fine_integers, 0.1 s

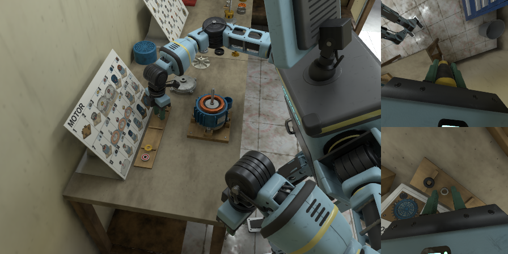R 581 -261 24, 0 0 -100, -58 82 0, 32. L 393 351 257, 0 0 -100, 77 64 0, 29. Base. Camera 531 641 927, -6 -67 -74, -100 9 1
58140,-26097,2427,-9509,29935,17,3208,39332,35070,25653,-13249,-28454,8,2911,0,0,0

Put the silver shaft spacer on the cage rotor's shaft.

58137,-26095,2127,-9497,29914,-11,3208,39307,35072,25699,-13251,-28460,8,0,3,3,1
